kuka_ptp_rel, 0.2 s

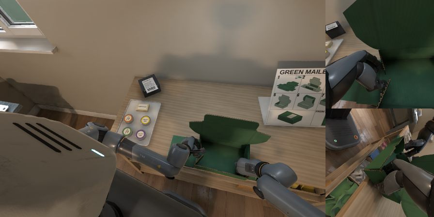R joints 22 80 -72 119 53 -20 -56, 421 -255 813, 49 -14 -86, -17 95 -25, 3, tips 18 40 122, 25 60 122, 6 59 123, -14 43 57. L joints 28 34 -85 110 -5 -76 136, 400 -27 824, 6 -43 -90, -84 -50 19, 35, tips 17 -21 124, 26 -72 124, 6 -72 125, -13 -40 67. Torso joints 754. Base. Camera 112 -113 1649, 45 36 -82, 44 -89 -15

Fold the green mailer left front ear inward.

R: PTP_REL {A1 -0.09, A2 -0.07, A3 0.04, A4 -0.03, A5 -0.18, A6 -0.02, A7 0.09}
R: GRIP(0.0)
L: PTP_REL {A1 -0.79, A2 -6.57, A3 0.16, A4 -5.94, A5 -3.19, A6 -4.12, A7 5.44}
L: GRIP(35.0)
